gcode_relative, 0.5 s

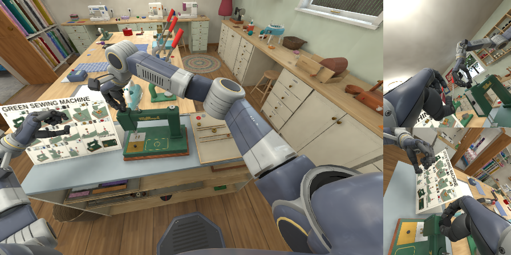R 570 199 272, 0 0 -100, 56 83 0, 17, tips 15 27 124, 24 57 125, 6 63 125, -10 41 57, -21 41 52. L 515 364 273, 46 -79 -41, -23 34 -91, 12, tips 17 -28 106, 17 -66 108, 6 -43 74, -10 -40 66, -21 -39 59. Base. Head -11 50. Camera 109 -13 624, 63 -13 -76, -20 -98 0

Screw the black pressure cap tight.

T1 G91 G1 X1.7 Y0.4 Z0.2 A0.1 B-0.1 C-20.2 S2.5
T1 M100 (thumb) 0.9 8.6 -3.8
T1 M100 (index) -1.0 -3.0 -1.7
T1 M100 (middle) 0.2 -3.1 -2.0
T1 M100 (ring) -0.9 1.8 -0.7
